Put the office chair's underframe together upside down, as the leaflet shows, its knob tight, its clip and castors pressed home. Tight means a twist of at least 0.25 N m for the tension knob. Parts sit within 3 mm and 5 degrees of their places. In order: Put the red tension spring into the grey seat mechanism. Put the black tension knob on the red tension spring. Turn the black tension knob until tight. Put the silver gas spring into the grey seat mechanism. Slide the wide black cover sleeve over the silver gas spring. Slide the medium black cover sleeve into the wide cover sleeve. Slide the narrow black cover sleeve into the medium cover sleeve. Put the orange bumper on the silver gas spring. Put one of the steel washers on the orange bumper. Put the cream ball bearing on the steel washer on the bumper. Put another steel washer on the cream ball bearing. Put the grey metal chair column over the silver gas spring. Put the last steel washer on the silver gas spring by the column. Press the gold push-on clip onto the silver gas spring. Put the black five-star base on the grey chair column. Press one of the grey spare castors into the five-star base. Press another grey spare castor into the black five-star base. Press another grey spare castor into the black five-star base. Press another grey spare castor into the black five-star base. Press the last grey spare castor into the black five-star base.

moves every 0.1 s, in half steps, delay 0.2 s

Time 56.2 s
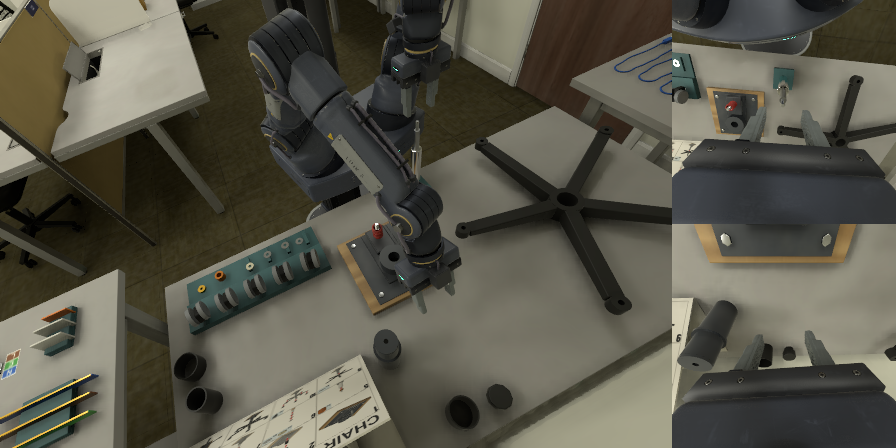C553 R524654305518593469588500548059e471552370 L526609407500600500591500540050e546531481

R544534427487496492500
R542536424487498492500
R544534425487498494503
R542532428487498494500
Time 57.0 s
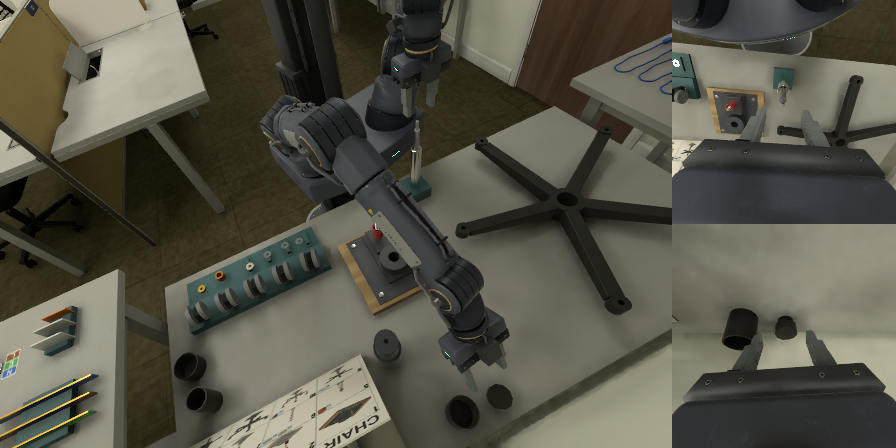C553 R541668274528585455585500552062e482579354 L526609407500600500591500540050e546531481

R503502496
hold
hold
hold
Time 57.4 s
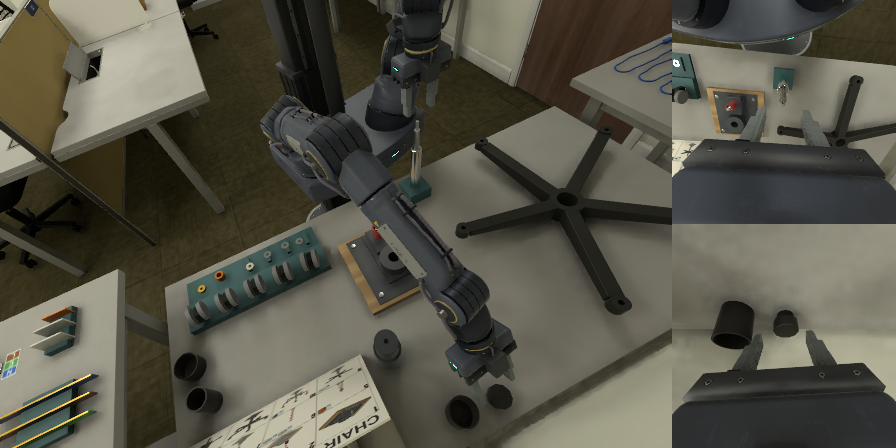C553 R542669271528584454585500553062e483582353 L526609407500600500591500540050e546531481

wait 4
R502500502500506498500
R504500501500512498503
R506502499500518500500
R506504499500524500497
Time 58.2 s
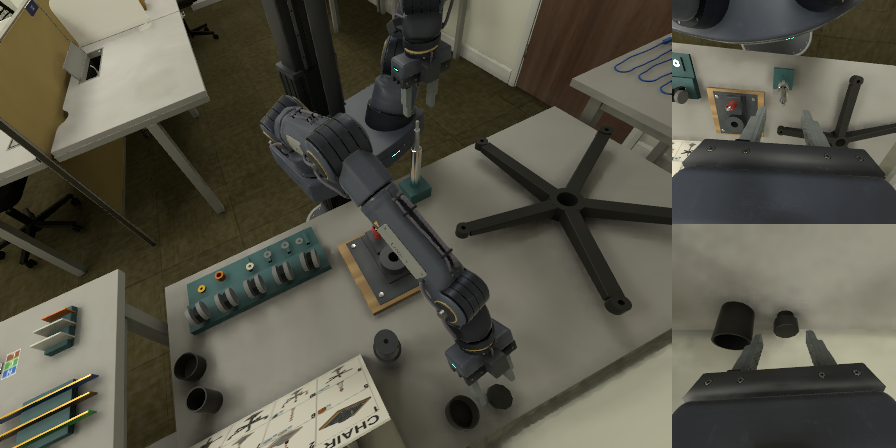C553 R543670271528584453587499550062e485582354 L526609407500600500591500540050e546531481

R504504499500526500500
R506504499500526500497
R506506499500526500500
R506508499500526500497
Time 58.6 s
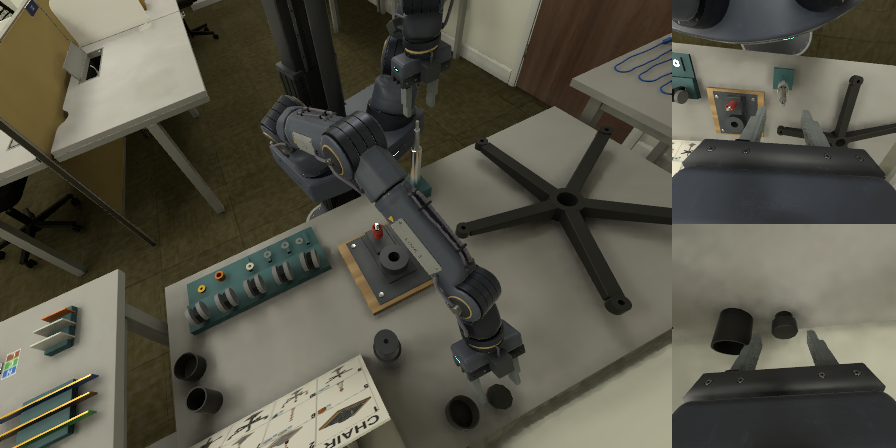C553 R544671271519584449594499535060e492586357 L526609407500600500591500540050e546531481

R505508497500526500500
R503512494500524500500
R504522491498516500497
R503532486498508500500
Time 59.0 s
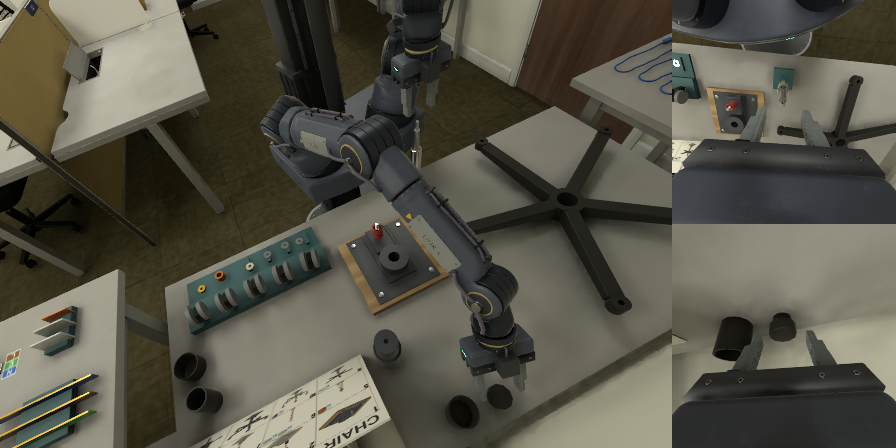C553 R545673270509584447599499516062e498593360 L526609407500600500591500540050e546531481

R501530486
R498522489
R500510498500500500497
hold
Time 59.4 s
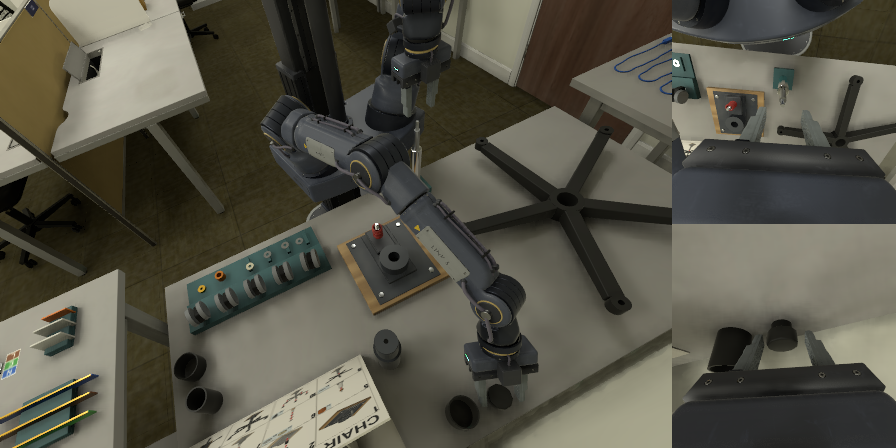C553 R546679267506584446599499510059e499602358 L526609407500600500591500540050e546531481

hold
R498498500500500500508
hold
R498498502
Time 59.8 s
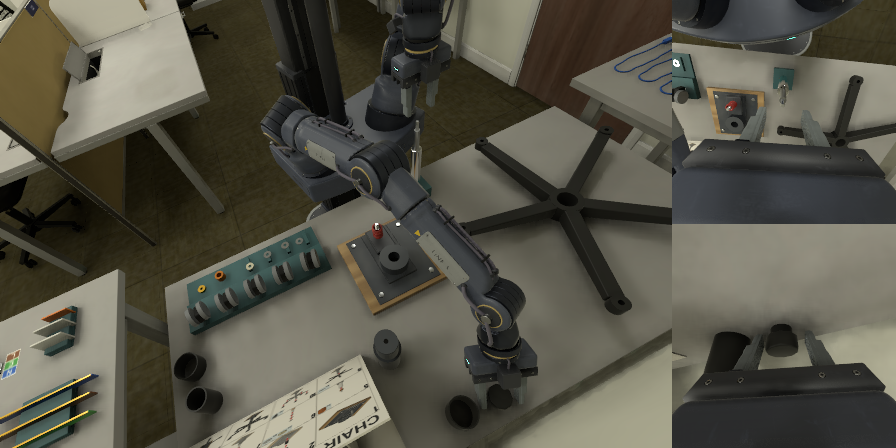C553 R546680267506584446599500510056e499603358 L526609407500600500591500540050e546531481

hold
hold
hold
R500498502500500500497
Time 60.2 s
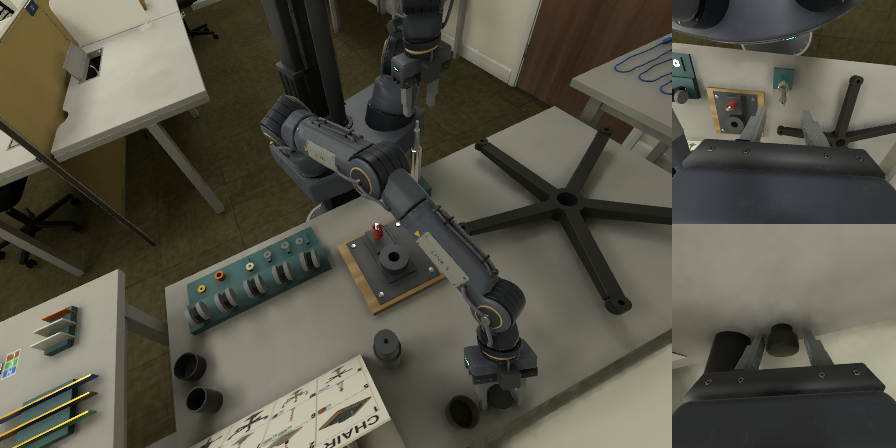C553 R546680267506584446600500510057e499603358 L526609407500600500591500540050e546531481

R500498502500500500496
R500498502500500500508
R498498502500500500497
hold
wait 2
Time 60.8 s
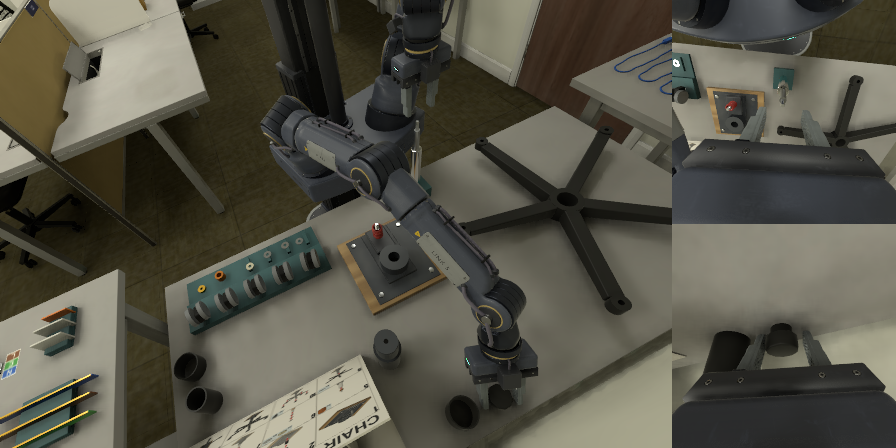C553 R546680267506584446600500510053e499603358 L526609407500600500591500540050e546531481

hold
R500498502498500500497
hold
R500496502500500500497
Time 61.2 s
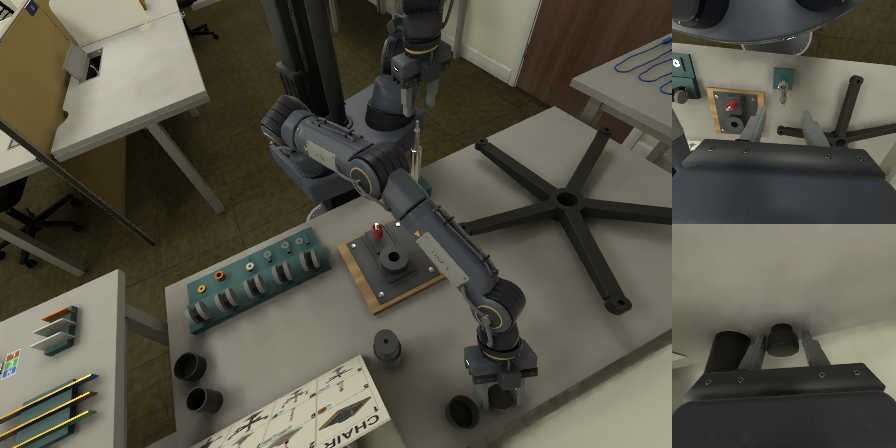C553 R546680267506584446600500510048e499603358 L526609407500600500591500540050e546531481

hold
R498498502500500500497
hold
R498500502500500500497
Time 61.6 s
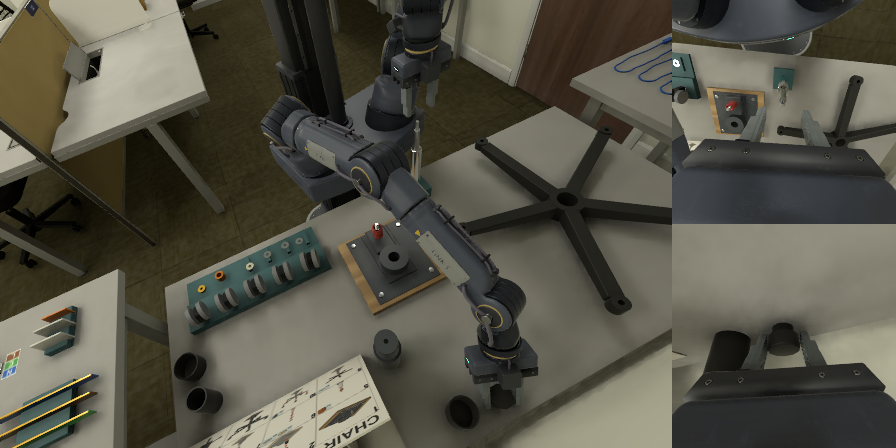C553 R546680267506584446600500510043e499602358 L526609407500600500591500540050e546531481

hold
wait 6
R500480502500500500497
R502456502
R504428503500500500497
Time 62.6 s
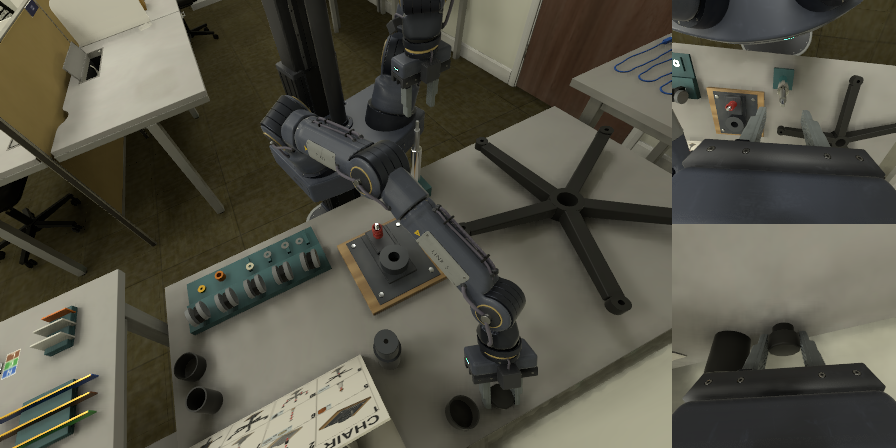C553 R546679267506584446600500510043e499601358 L526609407500600500591500540050e546531481

R499416506500500500497
R494410513500496500497
R485416524500490500497
R476430540500482500497
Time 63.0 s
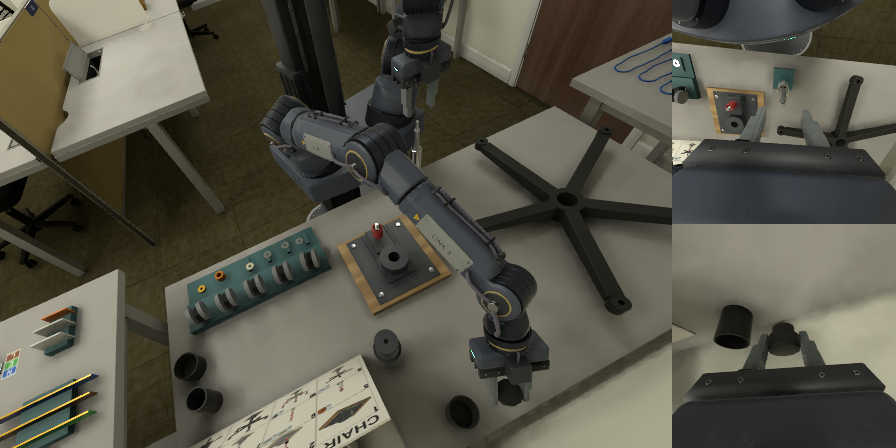C553 R545663268506584446599500511043e497589360 L526609407500600500591500540050e546531481

R465448557500476500497
R459470568500470500497
R458484574500468500497
R460492576500470500497
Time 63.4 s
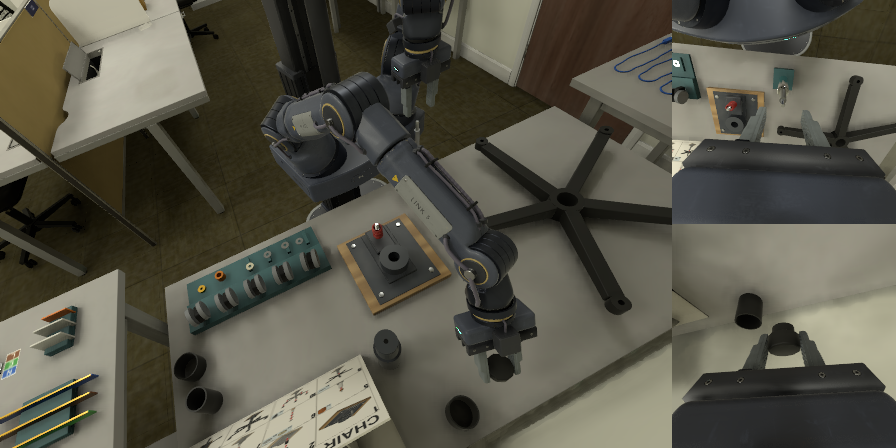C553 R539651279516584448596499528043e488567366 L526609407500600500591500540050e546531481

R460492574500470500497
R460492574502470500497
R456494573502468502497
R460492572500468500500
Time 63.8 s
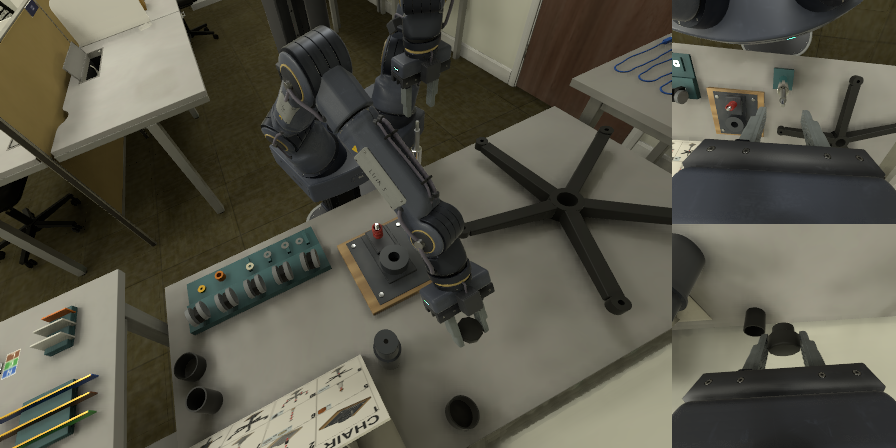C553 R531650295528584452587499549043e475553371 L526609407500600500591500540050e546531481

R463492570500468500497
R462492572502468500500
R460494574502468500500
R460494576500470500500
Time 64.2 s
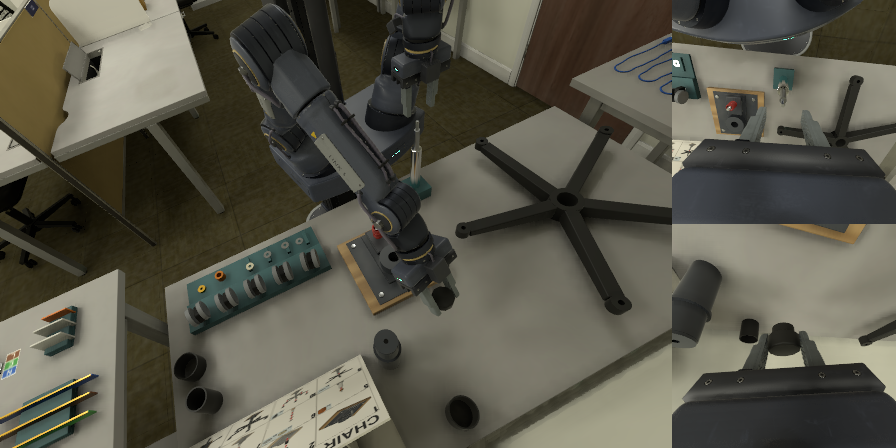C553 R523648310538584460573500569043e459546373 L526609407500600500591500540050e546531481

R462494576500470500500
R464494573500468500500
R465494569502468500500
R468494561502468500500
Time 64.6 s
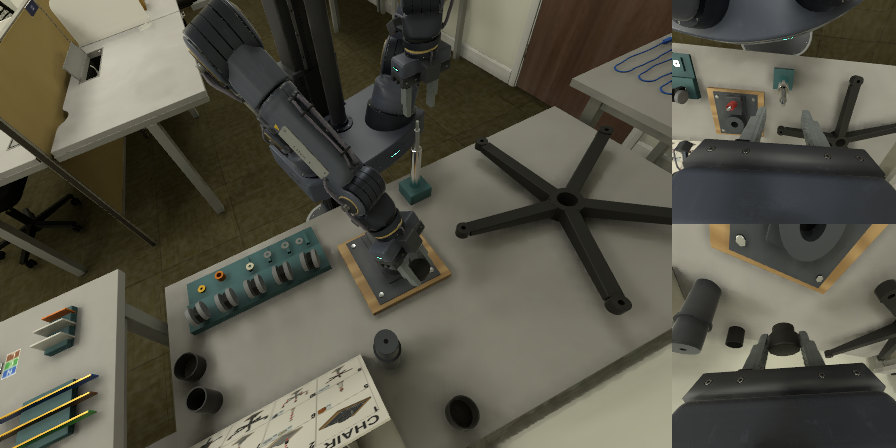C553 R516647324545583468557500582043e446543375 L526609407500600500591500540050e546531481

R474496552500470500500
R477498547500470500500
R480500543502468500500
R483500540502468500500
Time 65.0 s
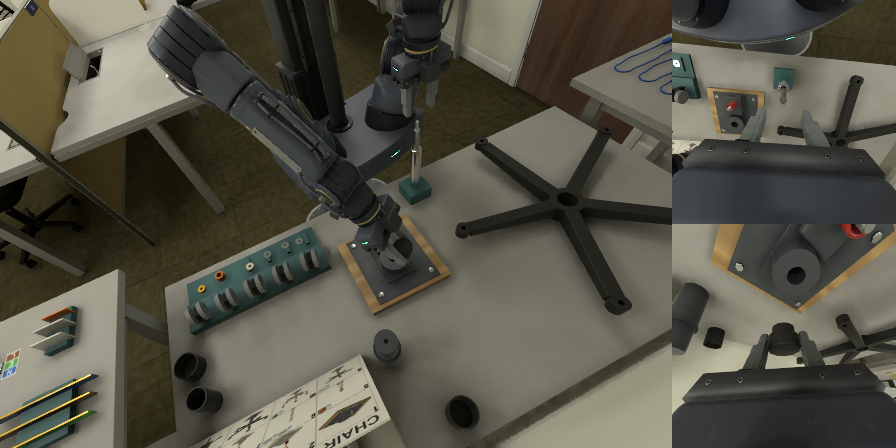C553 R509646338552584481534500594043e429543377 L526609407500600500591500540050e546531481

R485500538500468500500
R487500538500468500500
R485500536500470500500
R483500536500470500500
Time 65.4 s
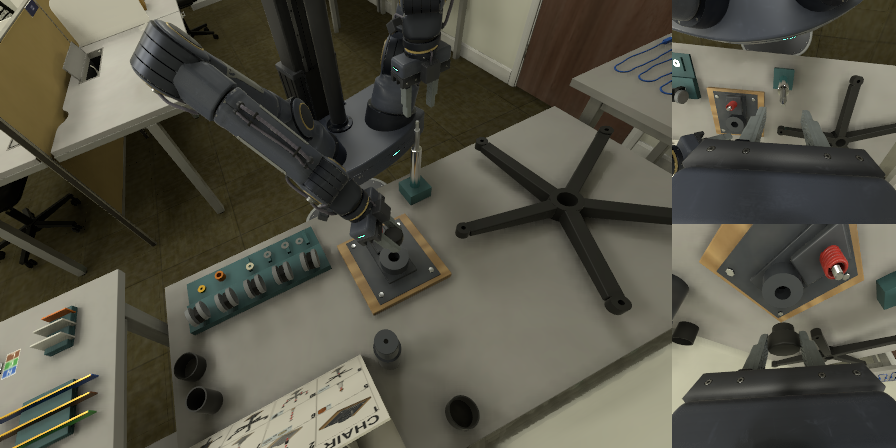C553 R505646346554584494511500599043e420546376 L526609407500600500591500540050e546531481

R483500538500468498500
R485500538500468498500
R485498538500468500500e475516493
R485498536500468500500
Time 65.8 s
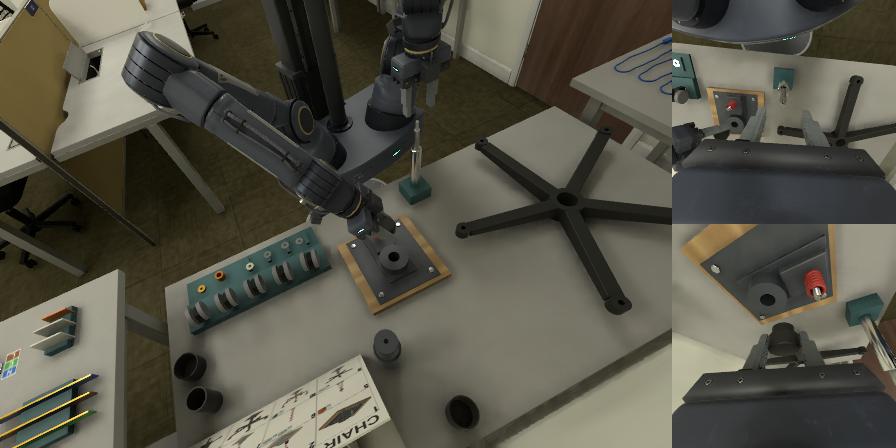C553 R502647354555583507487500599043e414549376 L526609407500600500591500540050e546531480

R485500536500470500500
R485502536500470500500
R485504536500470500500
R486516530500476500500
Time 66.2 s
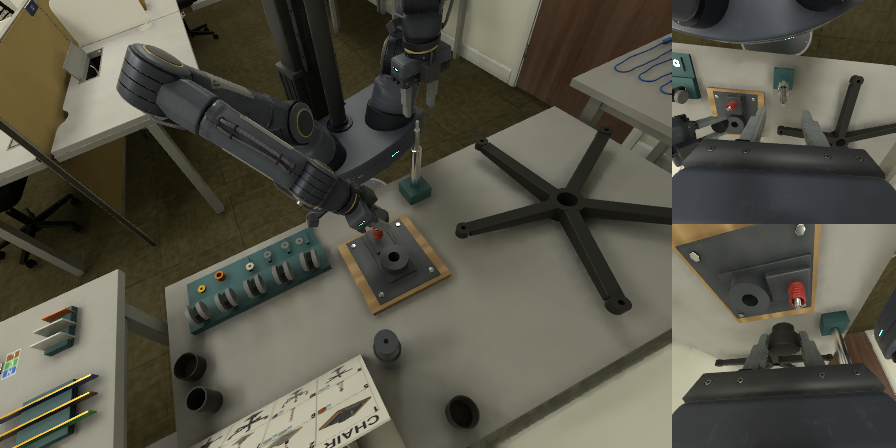C553 R499647361552583519465500594043e410552375 L526609407500600500591500540050e546531480

R492528521500484500500
R496528511500490500497
R497520506
R498510502
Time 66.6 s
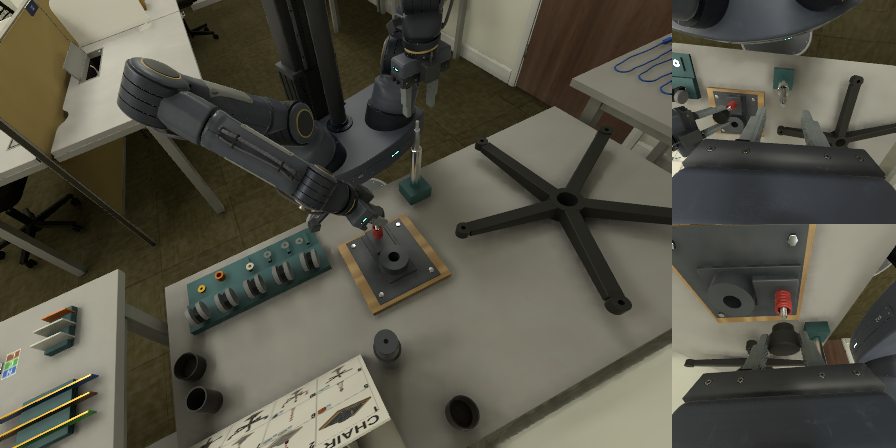C553 R497652366549583527452500588043e409556370 L526609407500600500591500540050e546531480

hold
hold
R500498502
hold
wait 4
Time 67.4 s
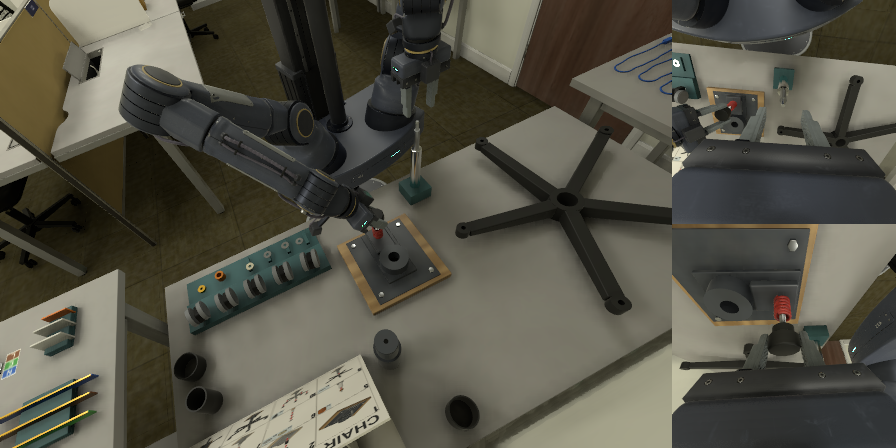C553 R497653366548583526452500588043e409557370 L526609407500600500591500540050e546531480

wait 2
R500500502
R500502502
R502504502
R502506502
R500506502
R500506502
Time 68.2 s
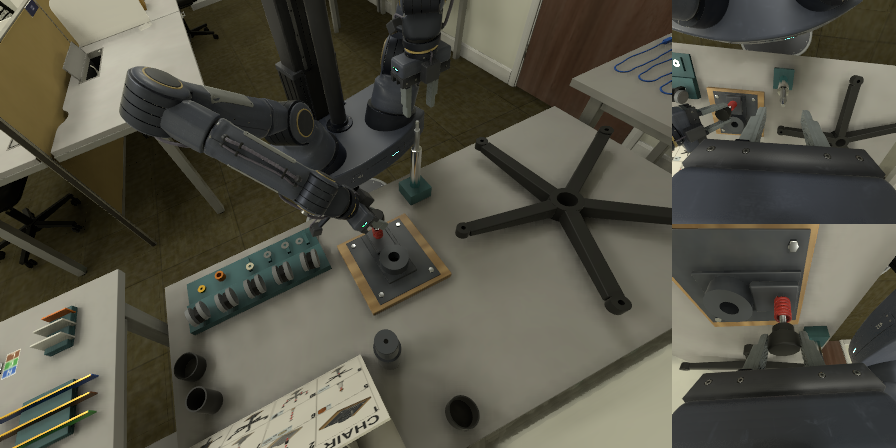C553 R497654366548583527452500588043e409557369 L526609407500600500591500540050e546531480

R500506502
R500506502
hold
R501500504
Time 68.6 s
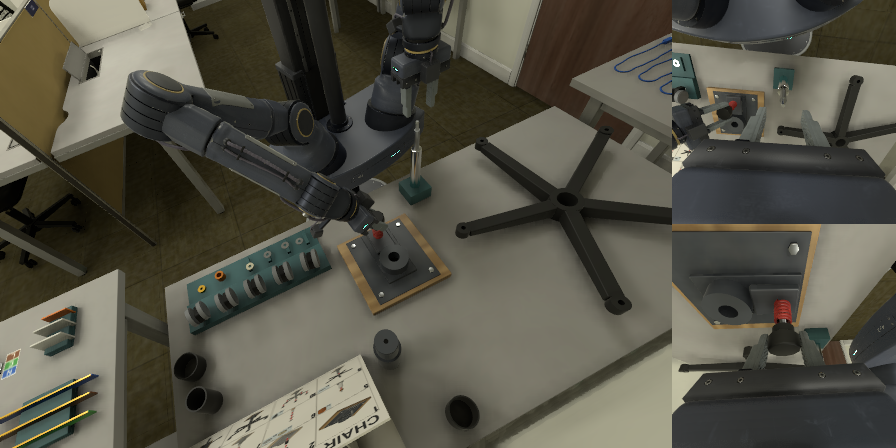C553 R497656366548583527452500588043e410558368 L526609407500600500591500540050e546531480

hold
R500500502
hold
hold
hold
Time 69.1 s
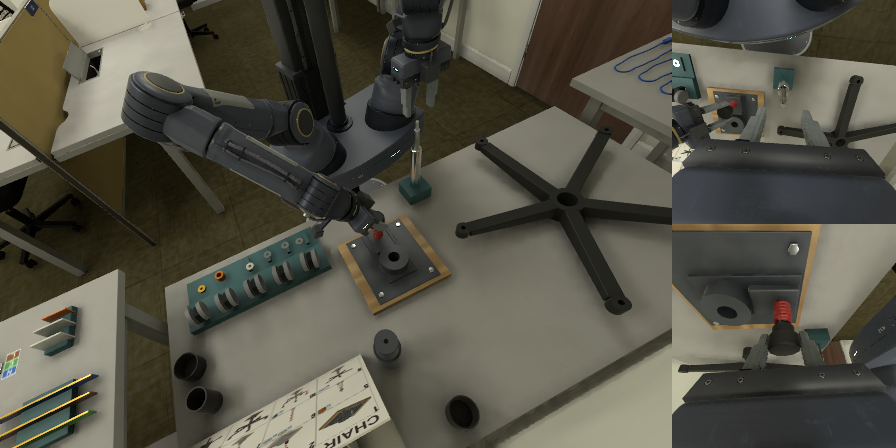C553 R497657366548583526452500588043e410559367 L526609407500600500591500540050e546531480

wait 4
R500500502
R500502502
R500502502
R500502502
R500504502
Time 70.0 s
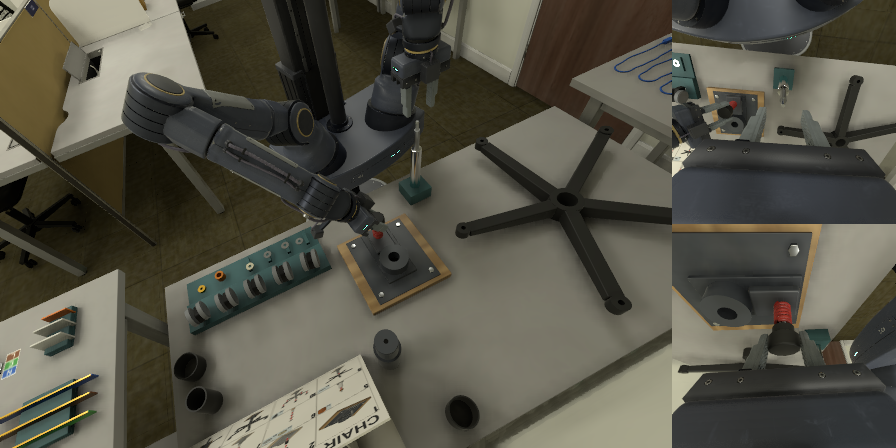C553 R497657366549583527452500588043e410559367 L526609407500600500591500540050e546531480

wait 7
R500504502500500502519
R500502502
R500500502
hold
hold
